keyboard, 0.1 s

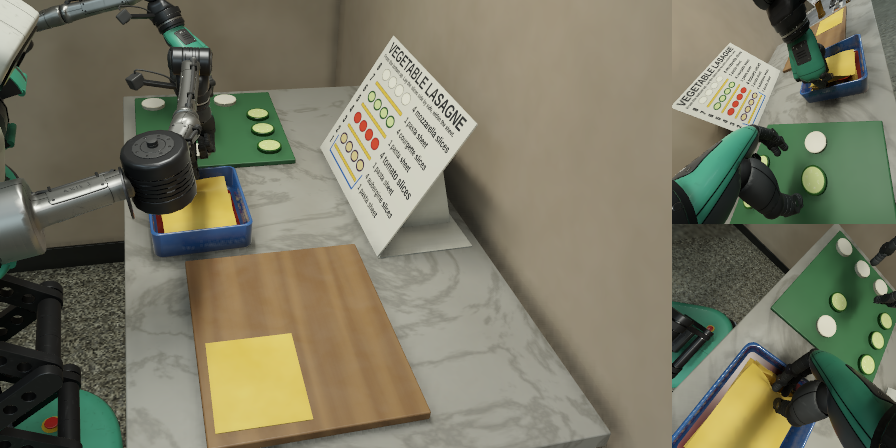R -238 701 1149, 15 84 -52, -24 54 81, 6, tips 14 34 124, 25 54 126, 6 56 126, -10 43 56, -22 41 51. L -284 651 1409, 1 100 0, -82 1 58, 63, tips 15 -8 124, 23 -86 125, 6 -86 125, -10 -40 66, -21 -39 59. Base. Camera 771, 4 57 82, 100 -6 0

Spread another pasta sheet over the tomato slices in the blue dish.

R> z17 thumb -1 -3 -1
